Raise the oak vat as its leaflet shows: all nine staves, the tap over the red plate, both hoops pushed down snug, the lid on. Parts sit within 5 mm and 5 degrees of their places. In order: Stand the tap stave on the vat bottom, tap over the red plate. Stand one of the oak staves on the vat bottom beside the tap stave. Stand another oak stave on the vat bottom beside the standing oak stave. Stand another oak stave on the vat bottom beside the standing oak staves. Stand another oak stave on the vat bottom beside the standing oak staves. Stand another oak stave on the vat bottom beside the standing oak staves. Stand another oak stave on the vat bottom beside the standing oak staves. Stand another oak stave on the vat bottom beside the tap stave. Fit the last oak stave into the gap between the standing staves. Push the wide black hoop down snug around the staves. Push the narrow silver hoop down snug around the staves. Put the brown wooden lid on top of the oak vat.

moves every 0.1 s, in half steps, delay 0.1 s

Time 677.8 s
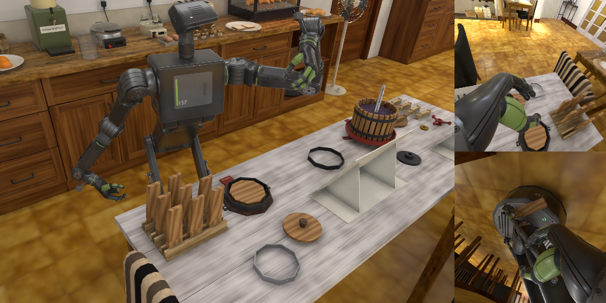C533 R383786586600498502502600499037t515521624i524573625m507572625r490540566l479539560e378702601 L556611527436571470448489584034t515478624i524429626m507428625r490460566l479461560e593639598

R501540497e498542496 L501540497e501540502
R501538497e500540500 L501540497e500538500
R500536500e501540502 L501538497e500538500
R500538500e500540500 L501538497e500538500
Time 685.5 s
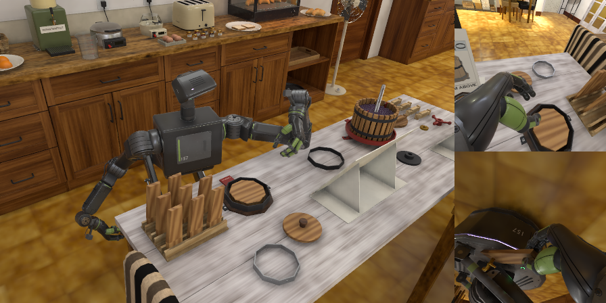C533 R380843574593517531481598502008t516538625i522560622m504560621r490540566l479539560e374764608 L556677527436571470448489584034t515478624i524429626m507428625r490460566l479461560e592706597

R508460483497486528500
R508462483497486528500
R506462484497486528500
R506460484495488528500
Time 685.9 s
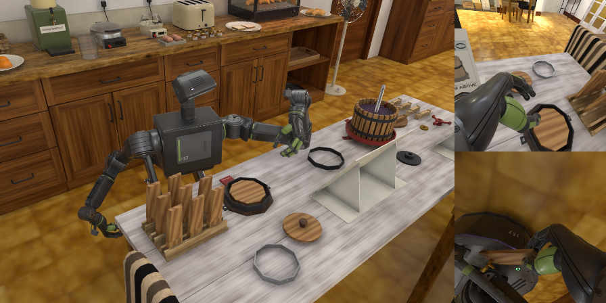C533 R381836571584537540462592496008t516538625i522560622m504560621r490540566l479539560e374759615 L556677527436571470448489584034t515478624i524429626m507428625r490460566l479461560e592706597

R506460484496486526500
R506460484496486526500
R506460484497486528500
R509460487497486528500
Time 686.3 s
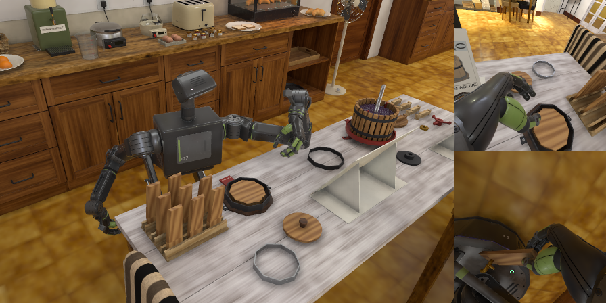C533 R382828568570554547444582489008t516538625i522560622m504560621r490540566l479539560e373755619 L556677527436571470448489584034t515478624i524429626m507428625r490460566l479461560e592706597

R509460487496486526500e503496507
R507460486496486526500e504500505
R503460483497486528500
R498464477497486528500
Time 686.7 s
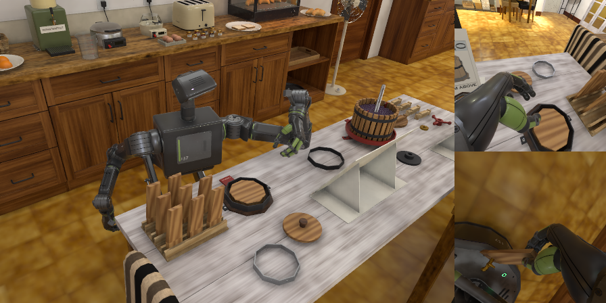C533 R383820566553568551431569480008t516538625i522560622m504560621r490540566l479539560e373753621 L556677527436571470448489584034t515478624i524429626m507428625r490460566l479461560e592706597

R485470463495486527500
R472476449494486525500
R462482440494488520500
R456484437492490517500
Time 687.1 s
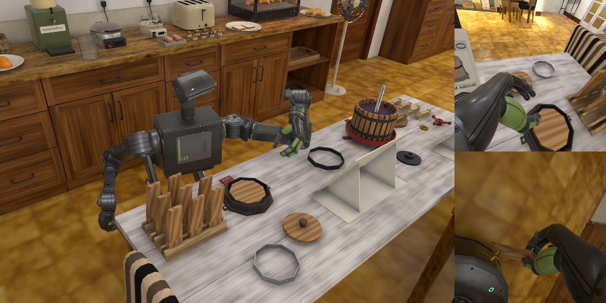C533 R378814557533578553421553470007t517537625i522560622m504559619r490540566l479539560e368754615 L556677527436571470448489584034t515478624i524429626m507428625r490460566l479461560e592706597

R449486436492492517500
R445488437492492517500
R444490435493492514500
R445492433493492514500
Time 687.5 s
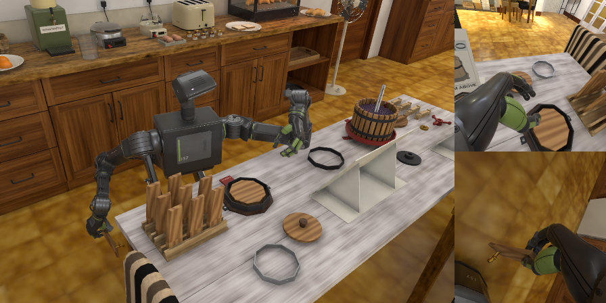C533 R366812544520584550417542462007t517537625i522560622m504558619r490540566l479539560e362755605 L556677527436571470448489584034t515478624i524429626m507428625r490460566l479461560e592706597

R445492433491492515500e472492453
R443492434491492515500e473488455
R444494435491492515500
R446494435491492515500
